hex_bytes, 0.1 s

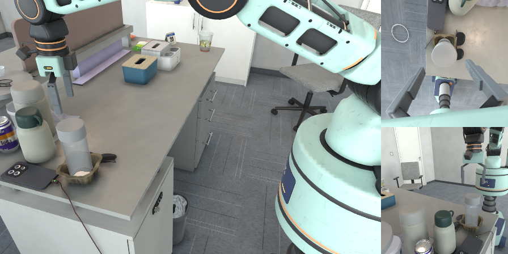R -307 351 618, -1 100 0, -5 0 100, 80. Camera 613, 3 56 83, 100 -5 0

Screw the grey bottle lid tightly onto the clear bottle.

7FD8057FA800800800000
